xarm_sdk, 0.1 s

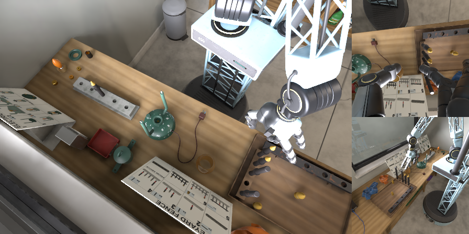R 358 374 308, 0 0 -100, -5 100 0, 46, tips 0 -36 176, 30 124 157, 0 34 178, -30 124 157. Base. Camera 681 312 974, -22 -28 -93, -68 73 -6
arm.set_servo_cartesian([357.7, 373.8, 308.0, -179.8, 0.0, -177.1])
arm.set_gripper_position(259)
arm.move_thumb(0.0, -36.0, 175.6)
arm.move_index(30.3, 124.4, 156.8)
arm.move_middle(0.0, 33.7, 178.2)
arm.move_ring(-30.3, 124.3, 157.1)
base.move(0.0, 0.0, 0.0)

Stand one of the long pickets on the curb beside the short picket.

arm.set_servo_cartesian([340.2, 414.2, 291.1, -180.1, 0.0, -173.0])
arm.set_gripper_position(258)
arm.move_thumb(0.0, -35.7, 175.6)
arm.move_index(30.3, 124.0, 157.2)
arm.move_middle(0.0, 34.0, 178.1)
arm.move_ring(-30.3, 123.7, 157.8)
